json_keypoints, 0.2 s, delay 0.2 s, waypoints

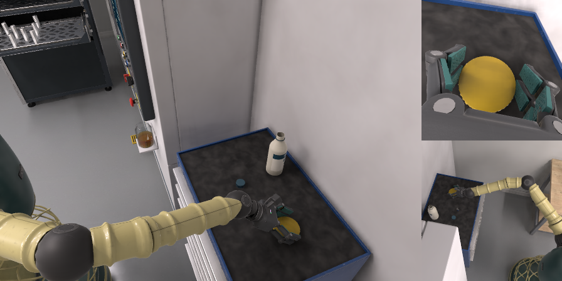R 1048 -536 989, 76 -25 -60, -32 -95 0, 87. Camera 621 -946 1888, 25 69 -68, 93 -36 -2
{"arm": {"points": [957.7, -505.6, 1061.4, 1065.6, -484.9, 989.1, 1031.4, -586.7, 988.7]}}

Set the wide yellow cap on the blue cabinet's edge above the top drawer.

{"arm": {"points": [957.3, -506.4, 1076.3, 1063.4, -490.0, 1004.0, 1033.3, -582.1, 1003.8]}}
